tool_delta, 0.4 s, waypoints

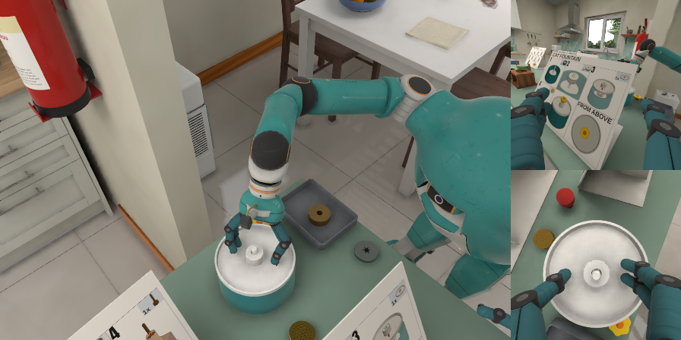R -35 766 477, -16 93 -32, -92 -2 40, 71, tips 0 -45 145, 12 43 146, -12 44 146. L 318 664 218, -97 7 23, 23 -5 97, 126, tips 0 75 145, 12 -74 147, -12 -74 147. Base. Camera 1743, -3 73 68, 100 5 0

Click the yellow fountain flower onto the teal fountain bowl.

R499488465500498503501t500500500i500500500m500500500 L500500500 B500500500
